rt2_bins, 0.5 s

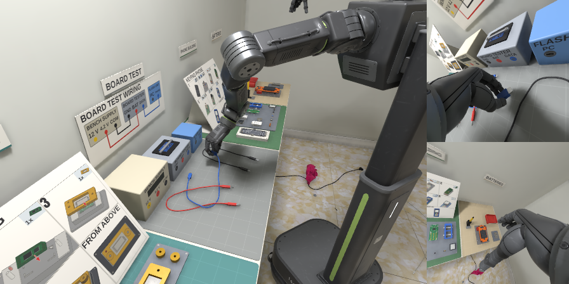R 560 -97 518, 0 0 -100, 100 0 0, 81, tips 13 -10 103, 18 89 104, 3 89 105, -11 90 102, -24 88 86. L 284 508 60, -1 -1 -100, 6 -100 1, 12, tips 12 -28 104, 20 -52 105, 6 -52 105, -9 -35 47, -18 -35 43. Base. Camera -430 884 596, 76 -39 -52, -47 -89 -1

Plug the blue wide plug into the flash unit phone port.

0 128 128 128 128 128 128 0 128 128 128 128 128 128 128 128 128 128 128 128 128 128 128 165 107 127 128 128 181 255 128 128 128 128 128 128 128 128 128 128 128 128 128 128 128 128 128 128
